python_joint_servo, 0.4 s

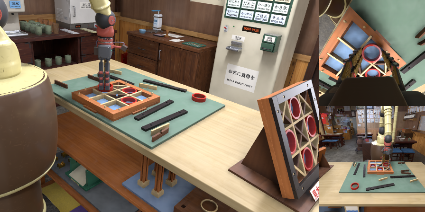R joints -1 6 50 99 0 26 -134, 479 9 75, 0 0 -100, 70 71 0, 67. Torso joints 282. Base. Camera -249 -889 507, 71 56 -42, 65 -76 8
arm.servo_j([-0.017, 0.099, 0.865, 1.731, 0.002, 0.448, -2.345])
arm.gripper.move(0.067)
torso.move(0.282)
base.move(0.000, 0.000, 0.000)

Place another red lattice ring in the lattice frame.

arm.servo_j([-0.017, 0.104, 0.867, 1.728, 0.002, 0.442, -2.345])
arm.gripper.move(0.059)
